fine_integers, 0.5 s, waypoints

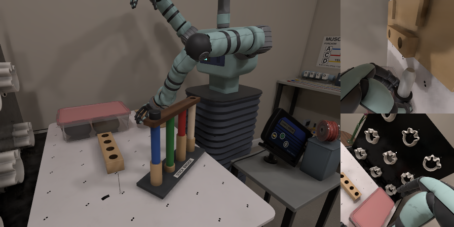R 428 -69 557, 0 0 -100, 100 0 0, 81, tips 13 -10 103, 18 89 104, 3 89 105. L 483 -71 46, 65 -3 -76, 4 100 0, 26, tips 13 -19 104, 18 -58 105, 3 -59 105. Base. Camera 814 762 429, -49 -79 -36, -85 52 1
42836,-6882,55677,-22182,-22194,23,8060,1260,-1027,10332,1784,8898,10428,339,8947,10526,48267,-7080,4553,498,24312,-208,2611,1319,-1942,10440,1833,-5771,10512,338,-5855,10505,0,0,0

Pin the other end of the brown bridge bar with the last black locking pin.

42753,-6918,55701,-22182,-22191,10,8060,1259,-1023,10334,1784,8896,10429,338,8944,10527,41777,-5300,6995,-4774,23908,1788,1102,1415,-3202,10166,1751,-5097,10361,354,-5490,10402,4,0,0
